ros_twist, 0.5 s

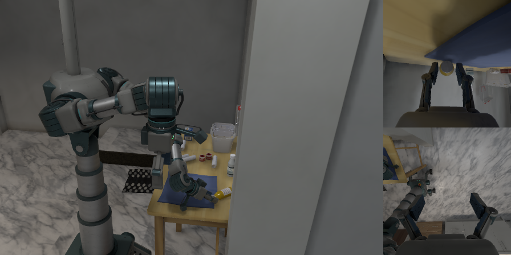R 450 -528 461, 0 0 -100, 0 -100 0, 96. L 572 -29 28, 60 48 -64, -62 78 0, 40. Base. Camera 583 -1177 909, -9 90 -43, 99 11 4

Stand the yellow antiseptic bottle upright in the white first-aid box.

right_twist: {linear: {x: 0.000, y: 0.000, z: 0.000}, angular: {x: 0.00, y: 0.00, z: 0.00}}
right_gripper: {position: 0.096}
left_twist: {linear: {x: 0.000, y: 0.000, z: -0.002}, angular: {x: 0.00, y: 0.00, z: 0.00}}
left_gripper: {position: 0.000}
cmd_vel: {linear: {x: 0.000, y: 0.000}, angular: {z: 0.000}}
